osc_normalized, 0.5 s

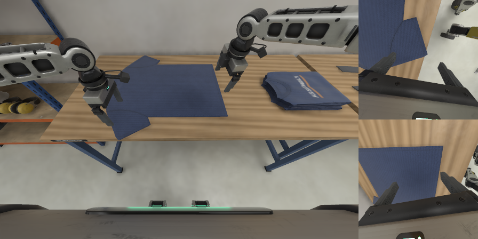R 566 -187 986, 21 7 -98, -96 -20 -22, 110. L 415 247 952, 0 0 -100, -100 0 0, 110. Base. Head 0 54. Camera 113 0 1313, 58 0 -81, 0 -100 0

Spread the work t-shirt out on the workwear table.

[-0.204, -0.146, -0.190, -0.059, 0.305, -0.297, -1.00, 0.000, 0.000, 0.000, 0.000, 0.000, 0.000, -1.00, 0.000, 0.000, 0.000, 0.000, 0.000]
